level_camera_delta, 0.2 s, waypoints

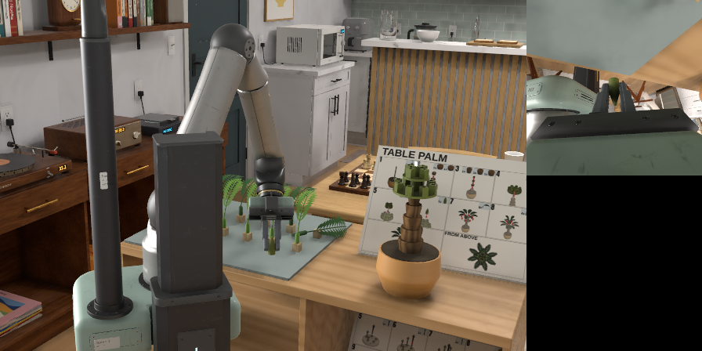R 30 619 1500, 3 77 -64, 100 0 5, 17. Base. Camera 686, 0 28 96, 100 -2 0

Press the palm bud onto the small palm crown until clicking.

R539470510500500500483 B500500500
